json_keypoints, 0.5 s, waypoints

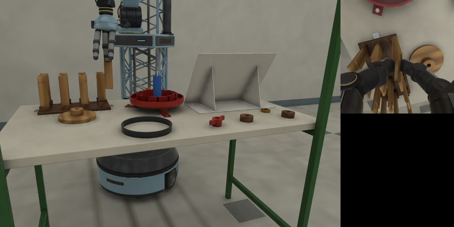R 596 224 983, 6 4 -100, 88 47 7, 3, tips 0 -15 176, 30 105 171, 0 11 178, -30 106 171. Base. Camera 1555 970 1063, -87 -40 -28, -42 91 2
{"arm": {"points": [588.9, 219.5, 1102.2, 586.2, 218.5, 981.7, 606.6, 229.3, 983.4], "thumb": [0.0, -15.0, 175.7], "index": [30.3, 105.4, 171.1], "middle": [0.0, 11.5, 178.2], "ring": [-30.3, 105.6, 170.9]}, "base": [0.0, 0.0, 0.000]}

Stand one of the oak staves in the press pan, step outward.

{"arm": {"points": [554.8, 295.8, 1105.4, 552.9, 295.1, 985.0, 572.4, 290.9, 986.4], "thumb": [0.0, -3.6, 171.5], "index": [30.3, 95.0, 176.0], "middle": [0.0, -6.8, 170.0], "ring": [-30.3, 94.2, 175.8]}}
